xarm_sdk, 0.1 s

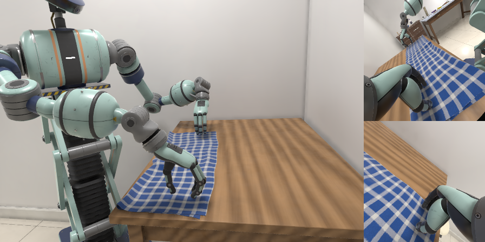R 661 113 782, -2 -3 -100, 64 77 -3, 40, tips 15 20 125, 20 74 126, 3 76 125, -13 74 122. L 275 465 784, -1 -1 -100, -73 68 0, 39, tips 16 -22 124, 21 -76 125, 4 -76 125, -12 -75 122. Camera 1162 -198 1117, -81 53 -25, 56 83 -8
right.set_servo_cartesian([660.6, 112.7, 782.3, -178.2, 0.2, 140.0])
right.set_gripper_position(358)
right.move_thumb(15.2, 19.6, 124.5)
right.move_index(20.3, 74.2, 125.6)
right.move_middle(3.3, 76.0, 125.2)
right.move_ring(-12.6, 74.5, 121.5)
left.set_servo_cartesian([274.9, 464.9, 783.8, 179.9, -0.7, -133.0])
left.set_gripper_position(344)
left.move_thumb(15.6, -22.0, 124.4)
left.move_index(20.6, -76.1, 125.2)
left.move_middle(4.2, -75.5, 125.4)
left.move_ring(-12.3, -74.5, 121.9)

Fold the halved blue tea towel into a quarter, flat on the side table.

right.set_servo_cartesian([647.5, 117.8, 804.5, -178.2, 0.0, 147.6])
right.set_gripper_position(349)
right.move_thumb(15.0, 19.8, 124.5)
right.move_index(20.9, 74.7, 125.4)
right.move_middle(4.3, 74.4, 125.2)
right.move_ring(-12.5, 74.7, 121.2)
left.set_servo_cartesian([286.7, 457.3, 805.3, 179.9, -0.7, -133.0])
left.set_gripper_position(348)
left.move_thumb(15.0, -19.6, 124.5)
left.move_index(20.6, -75.1, 125.2)
left.move_middle(4.2, -74.6, 125.3)
left.move_ring(-12.3, -74.9, 121.9)
